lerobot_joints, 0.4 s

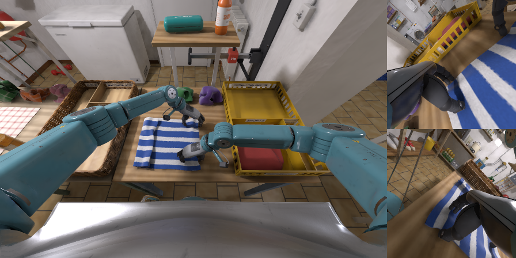R joints 60 30 -94 107 61 -42 -13, 325 8 16, 0 2 -100, -1 100 2, 58, tips 15 11 124, 21 84 125, 4 84 125. L joints 66 11 -80 53 97 -54 -62, 517 6 16, 0 1 -100, 1 100 1, 59, tips 15 -9 125, 21 -84 126, 4 -83 126. Torso joints 338. Base. Head 0 57. Camera 126 0 581, 54 0 -84, 0 -100 0
{"right_j1.pos": 60.2, "right_j2.pos": 29.7, "right_j3.pos": -93.9, "right_j4.pos": 107.1, "right_j5.pos": 61.4, "right_j6.pos": -42.0, "right_j7.pos": -12.9, "right_grip.pos": 61, "right_thumb_x.pos": 14.9, "right_thumb_y.pos": 10.6, "right_thumb_z.pos": 124.1, "right_index_x.pos": 21.2, "right_index_y.pos": 83.8, "right_index_z.pos": 125.4, "right_middle_x.pos": 3.8, "right_middle_y.pos": 83.7, "right_middle_z.pos": 124.7, "left_j1.pos": 66.0, "left_j2.pos": 11.1, "left_j3.pos": -79.9, "left_j4.pos": 53.2, "left_j5.pos": 96.8, "left_j6.pos": -54.3, "left_j7.pos": -62.2, "left_grip.pos": 62, "left_thumb_x.pos": 15.1, "left_thumb_y.pos": -8.8, "left_thumb_z.pos": 124.5, "left_index_x.pos": 21.4, "left_index_y.pos": -83.6, "left_index_z.pos": 125.7, "left_middle_x.pos": 3.8, "left_middle_y.pos": -82.7, "left_middle_z.pos": 125.6, "t1.pos": 338.4, "forward.pos": 0.0, "left.pos": 0.0, "turn_left.pos": 0.0, "pan.pos": 0.0, "tilt.pos": 57.3}

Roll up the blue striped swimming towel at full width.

{"right_j1.pos": 60.0, "right_j2.pos": 28.2, "right_j3.pos": -93.9, "right_j4.pos": 106.0, "right_j5.pos": 60.8, "right_j6.pos": -42.5, "right_j7.pos": -12.1, "right_grip.pos": 44, "right_thumb_x.pos": 14.9, "right_thumb_y.pos": 19.1, "right_thumb_z.pos": 124.1, "right_index_x.pos": 21.2, "right_index_y.pos": 74.8, "right_index_z.pos": 125.4, "right_middle_x.pos": 3.7, "right_middle_y.pos": 75.3, "right_middle_z.pos": 124.8, "left_j1.pos": 65.7, "left_j2.pos": 12.2, "left_j3.pos": -79.4, "left_j4.pos": 53.7, "left_j5.pos": 97.0, "left_j6.pos": -54.6, "left_j7.pos": -63.0, "left_grip.pos": 39, "left_thumb_x.pos": 15.1, "left_thumb_y.pos": -23.7, "left_thumb_z.pos": 124.6, "left_index_x.pos": 21.4, "left_index_y.pos": -74.4, "left_index_z.pos": 125.8, "left_middle_x.pos": 3.8, "left_middle_y.pos": -73.0, "left_middle_z.pos": 125.6, "t1.pos": 338.1, "forward.pos": 0.0, "left.pos": -0.1, "turn_left.pos": 0.0, "pan.pos": 0.1, "tilt.pos": 57.3}
